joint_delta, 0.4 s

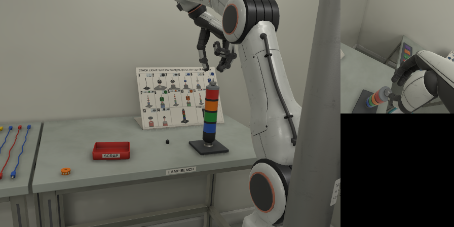R joints 16 25 56 -83 128 47, 587 -293 325, 2 0 -100, -44 -90 -1, 32, tips 22 40 176, 33 93 178, 9 94 177, -14 57 93, -30 56 84. Torso joints 389. Camera -215 487 461, 77 -57 -28, -58 -81 4

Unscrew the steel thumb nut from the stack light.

R503540464444587505502t500499501m500500501r500500502l500500501
